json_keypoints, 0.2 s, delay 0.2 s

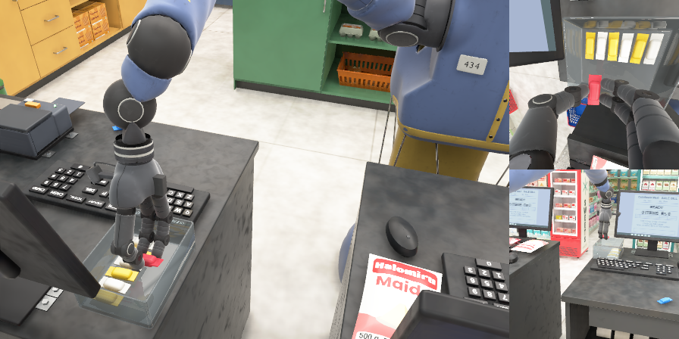R 891 -621 113, 24 6 -97, -97 1 -24, 18, tips 0 -20 176, 15 20 178, -15 20 178. Camera 1312 -306 676, -77 -22 -60, -29 96 2
{"arm": {"points": [862.0, -628.9, 229.7, 909.1, -621.3, 117.9, 872.5, -621.1, 108.9], "thumb": [0.0, -20.1, 176.1], "index": [15.2, 20.2, 177.8], "middle": [-15.2, 20.2, 177.8]}}

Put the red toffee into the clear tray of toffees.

{"arm": {"points": [864.4, -635.9, 173.6, 904.9, -627.5, 60.4, 882.8, -627.6, 54.8], "thumb": [0.0, -13.4, 174.0], "index": [15.2, 14.7, 176.3], "middle": [-15.2, 14.8, 176.3]}}
